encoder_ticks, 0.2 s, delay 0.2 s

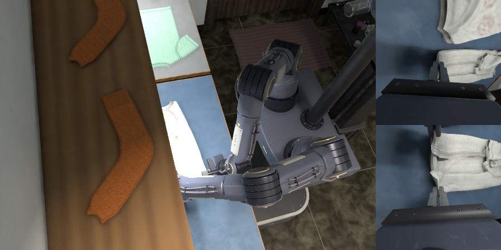R joints -47 71 -1 95 -58 44 88, 406 75 59, 31 -25 -92, 11 -95 30, 5. L joints 3 63 8 79 -14 43 18, 541 88 59, -7 -31 -95, 11 -95 30, 4. Torso joints 578. Base. Camera 692 484 1450, -18 -41 -90, -96 27 7
1516,2857,2035,3132,1384,2548,3045,5,2082,2762,2140,2947,1893,2539,2250,4,578,0,0,2048

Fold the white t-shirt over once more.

1567,2733,2029,3245,1355,2484,3031,0,1979,2739,2123,2925,1861,2597,2363,3,578,0,0,2048
